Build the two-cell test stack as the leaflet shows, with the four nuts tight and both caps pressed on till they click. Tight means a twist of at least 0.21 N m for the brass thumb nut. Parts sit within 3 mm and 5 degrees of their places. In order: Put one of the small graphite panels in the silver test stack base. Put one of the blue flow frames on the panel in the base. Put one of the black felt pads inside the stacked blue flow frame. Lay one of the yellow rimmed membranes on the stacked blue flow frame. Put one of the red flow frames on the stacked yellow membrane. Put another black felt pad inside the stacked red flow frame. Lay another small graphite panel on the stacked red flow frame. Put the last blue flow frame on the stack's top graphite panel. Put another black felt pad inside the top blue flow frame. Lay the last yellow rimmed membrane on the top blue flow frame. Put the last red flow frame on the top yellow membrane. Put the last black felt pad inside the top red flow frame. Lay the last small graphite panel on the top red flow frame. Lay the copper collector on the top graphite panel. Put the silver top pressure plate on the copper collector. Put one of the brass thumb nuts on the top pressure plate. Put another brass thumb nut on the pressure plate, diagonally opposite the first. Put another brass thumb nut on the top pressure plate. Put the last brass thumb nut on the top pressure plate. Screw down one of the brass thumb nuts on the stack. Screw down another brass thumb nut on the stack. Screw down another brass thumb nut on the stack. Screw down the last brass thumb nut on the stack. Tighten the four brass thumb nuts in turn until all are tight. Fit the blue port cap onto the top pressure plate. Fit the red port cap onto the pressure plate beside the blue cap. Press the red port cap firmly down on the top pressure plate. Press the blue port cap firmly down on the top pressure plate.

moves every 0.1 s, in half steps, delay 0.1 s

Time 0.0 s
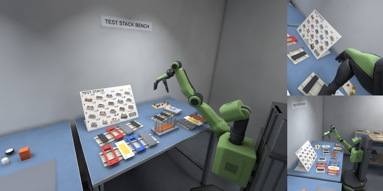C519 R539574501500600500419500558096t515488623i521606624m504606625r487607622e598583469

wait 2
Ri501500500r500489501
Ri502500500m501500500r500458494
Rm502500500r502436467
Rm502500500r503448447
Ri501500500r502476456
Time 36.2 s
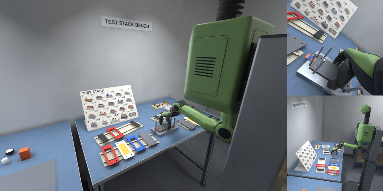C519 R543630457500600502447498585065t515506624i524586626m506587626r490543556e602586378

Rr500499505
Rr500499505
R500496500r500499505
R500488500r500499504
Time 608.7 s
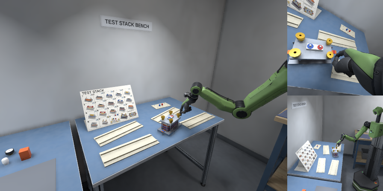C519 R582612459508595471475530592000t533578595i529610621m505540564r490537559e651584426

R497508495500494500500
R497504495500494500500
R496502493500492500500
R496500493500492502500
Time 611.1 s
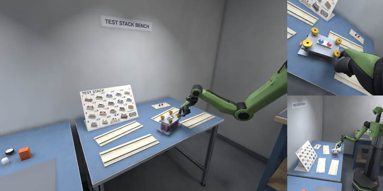C519 R580614455515595474454530584000t533578595i517611620m505540564r490537559e649585422

R471498474i524487504
Ri525487503
hold
R474500477i525489502
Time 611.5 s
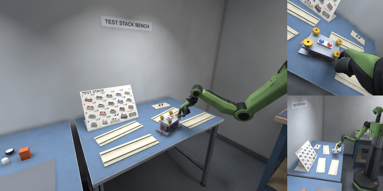C519 R579614454515595474453530583000t533577595i517609622m505540564r490537559e649585422

Rt499502498
R477500479
R477500481500490500500i526491501
R480500484500492500500
R485500487500496500500
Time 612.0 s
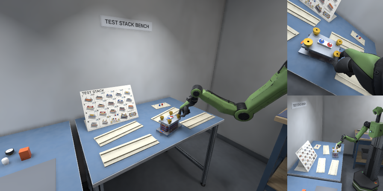C519 R579614454515595474453530583000t533577595i518608622m505540564r490537559e649585422

R488498491500500500500t500502497i525492501
R488492493498502500500
R488480491499502502500i519493500
R485454487501500504500t500500501i516495499
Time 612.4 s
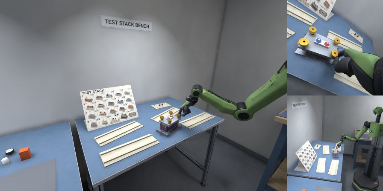C519 R581614455515595473459531586000t532579593i531606623m505540564r490537559e650584424

R482432484501498504500i515495499
R482434484501498504500t500499502i514496499
R482452486i509498499
R485470487i507499499
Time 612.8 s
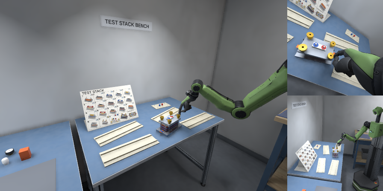C519 R580602455513595473462530587000t533578594i542605622m505540564r490537559e645582426

R494492491i491505500
R500498498i487506500
R500500502i489504500
Ri494502500
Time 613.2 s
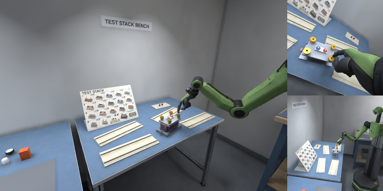C519 R579600454513595473460530587000t533578595i534609621m505540564r490537559e645582425

Ri496501500
R497500497t500498503i497500500m500500501
R500500498t499483517i496499501m500498514r500501500
Rt493455530i496497502m500513544r500501502
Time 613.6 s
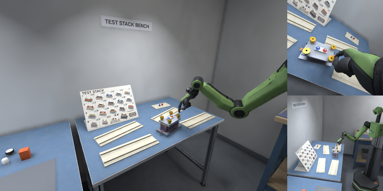C519 R579601453513595473460530587000t533577596i529610621m505540564r490537559e645582425

Rt489430528i496495503m500547558r500501504
Rt486431514i497497502m501559545r500501505
Rt488449499m501550519r500501504
Rt492473495m501528502r500502504
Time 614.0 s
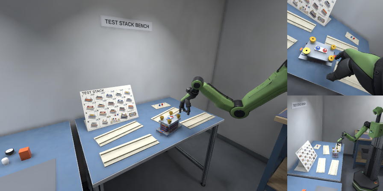C519 R579600453513595473460530587076t521506627i524606624m506586625r490539563e645582425

Rm500514500
hold
Rm500503500
Rt500501500i500499500m500500499
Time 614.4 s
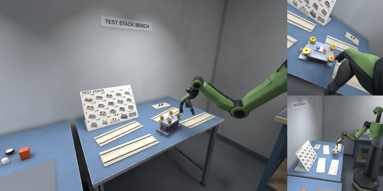C519 R579601453513595473460530587096t515488623i524606624m506606626r490540566e645582425

R498500500500498500500t500509501i500491501m500491499
R496500501500496500500t500512501i500487501m500488500
R490500500502492501500t500515501i500486501m500487501
R484500500503486503500t500514500i500488500m500487500
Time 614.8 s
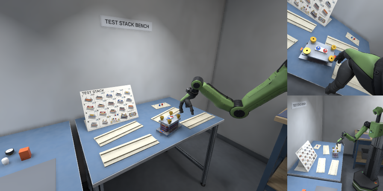C519 R578601454513596474457529585080t515499624i524593625m506595625r490540566e645581425

R474502502505478503500t500513500i500488500m500488500
R466504502507470503500t500514500i500489500m500488500
R461504501509464504500t500513500i500488500m500488500
R457504502512460505500t500506500i500493500
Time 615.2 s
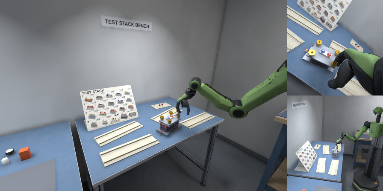C519 R571601454516597482439524576048t515516624i524579626m506580625r490540566e642581424

R453504501514460507500t501509499i499495499m500495499r500500499
R453504501516460507500t500501500i500496500m500497500r499500500
R454504498515460505500t500502500m500497500
R452504497517460504500t500510498i500494499m500494499r500500499
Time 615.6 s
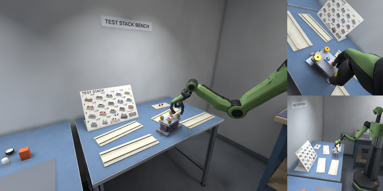C519 R561602455515599498418514556037t515521624i524573625m506574625r490540566e638580421

R452504497517460504500t502526493i499487497m500486496r500500497
R453506495519460504500t500505499i500497499m500497499r501500500
R453504495519462504500t499491502i500505501m500504501r500500501
R453504495522462505500m500508503
